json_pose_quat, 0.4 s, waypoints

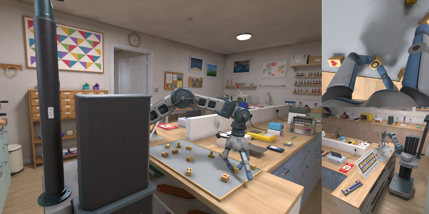R -267 -564 36, 0 0 -100, -57 -82 0, 22, tips 0 -21 157, 123 0 139, 0 20 157, -123 0 138. Base. Camera -629 189 417, 79 -61 -13, -61 -79 3
{"arm": {"position": [-0.267, -0.564, 0.036], "rotation": [0.002, 0.953, -0.301, 0.000], "gripper": 0.022, "thumb": [0.000, -0.021, 0.157], "index": [0.123, 0.000, 0.139], "middle": [0.000, 0.020, 0.157], "ring": [-0.123, 0.000, 0.138]}, "base": [0.000, 0.000, 0.000]}

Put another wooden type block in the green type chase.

{"arm": {"gripper": 0.006, "thumb": [0.000, -0.017, 0.157], "index": [0.118, 0.000, 0.144], "middle": [0.000, 0.016, 0.156], "ring": [-0.118, 0.000, 0.143]}}
